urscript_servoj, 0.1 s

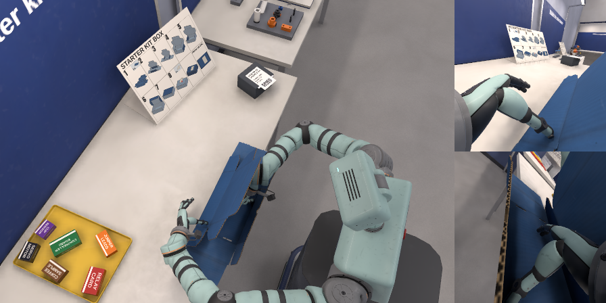R joints 66 41 -52 114 75 -80 46, 492 -7 798, 2 1 -100, 58 82 2, 81, tips 13 -32 88, 18 110 90, 4 111 91. L joints 105 54 -114 75 10 45 116, 610 73 858, -38 -69 -62, -82 56 -11, 81, tips 14 10 103, 18 -89 104, 3 -90 105. Torso joints 143. Base. Camera 321 509 2137, 19 -47 -86, -92 -38 0
servoj([1.1526, 0.7167, -0.9028, 1.9833, 1.3074, -1.3998, 0.7946]) # right
rq_move(0) # right
set_thumb([0.013, -0.032, 0.088]) # right
set_index([0.018, 0.110, 0.090]) # right
set_middle([0.004, 0.111, 0.091]) # right
servoj([1.8383, 0.9430, -1.9937, 1.3075, 0.1679, 0.7877, 2.0302]) # left
rq_move(0) # left
set_thumb([0.014, 0.010, 0.103]) # left
set_index([0.018, -0.089, 0.104]) # left
set_middle([0.003, -0.090, 0.105]) # left
set_torso([0.143])
set_base([0.000, 0.000, 0.0000])

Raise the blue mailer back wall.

servoj([1.1499, 0.7117, -0.9108, 1.9700, 1.3073, -1.4020, 0.7927]) # right
set_thumb([0.014, -0.030, 0.090]) # right
set_middle([0.003, 0.097, 0.097]) # right
servoj([1.8176, 0.9550, -1.9756, 1.3370, 0.1865, 0.7547, 2.0114]) # left
set_thumb([0.012, 0.016, 0.101]) # left
set_index([0.018, -0.089, 0.105]) # left
set_middle([0.004, -0.089, 0.105]) # left
set_torso([0.142])
